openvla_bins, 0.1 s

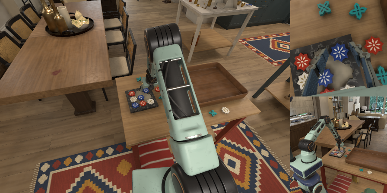R 9 -60 990, -14 23 96, 96 -21 19, 62. Base. Camera 762, 0 -65 -76

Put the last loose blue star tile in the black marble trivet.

129 124 123 128 129 129 126 128 128 128
